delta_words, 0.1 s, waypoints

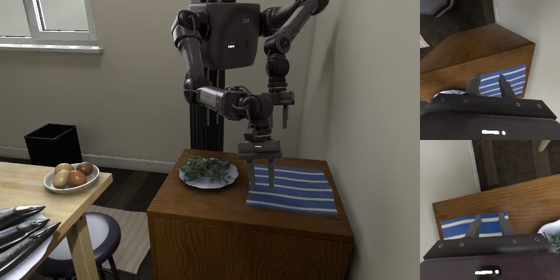R 142 432 673, 8 94 -34, -95 18 27, 39. L 247 383 990, 2 94 -33, 87 -18 -46, 41. Camera 1192, 0 41 91, 100 0 0

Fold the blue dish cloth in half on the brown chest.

R right 70 down 10 away 10 ccw 3 tipleft 4 L right 10 down 40 near 80 tipnear 7 ccw 10 tipleft 10
